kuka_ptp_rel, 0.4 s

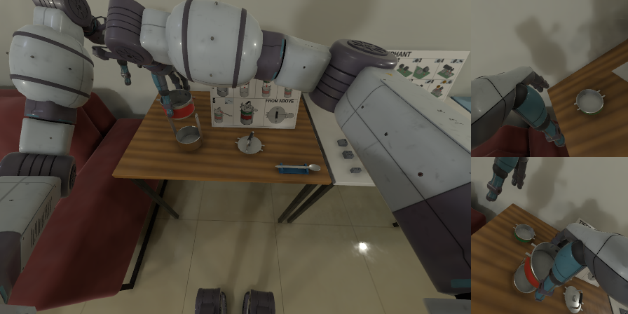R joints 117 4 -82 95 50 -100 89, 709 238 228, -2 -1 -100, 100 -8 -2, 109, tips 21 -10 153, 30 120 155, 6 118 155. L joints 82 39 -13 85 40 -92 7, 873 453 243, 0 0 -100, -100 0 0, 119, tips 21 14 152, 30 -130 154, 6 -130 154. Torso joints 381. Base. Head 3 54. Camera 226 4 561, 59 3 -81, 5 -100 0

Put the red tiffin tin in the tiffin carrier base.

R: PTP_REL {A1 -0.90, A2 0.07, A3 -0.56, A4 0.13, A5 -0.78, A6 0.34, A7 0.25}
R: GRIP(94.0)
